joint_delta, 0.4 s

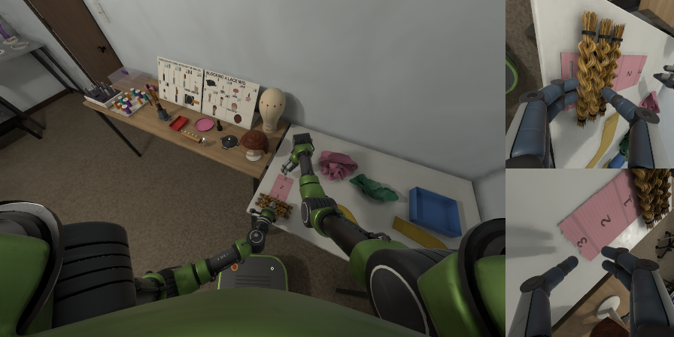R joints -2 28 64 -12 -83 -123, 618 -179 821, -25 35 -90, -53 73 43, 34, tips 0 -26 145, 12 25 147, -12 25 147. L joints -59 -16 98 -77 -35 -96, 391 -82 800, 54 -24 -81, 74 -32 59, 34, tips 0 26 146, 12 -25 146, -12 -25 146. Torso joints 652. Base. Camera 103 2 1644, 54 2 -84, 4 -100 0

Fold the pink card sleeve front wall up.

R500501499500501500500t500500500i500500500m500501500 L559507605831470185500t500499500i500500500m500501500 B500500500
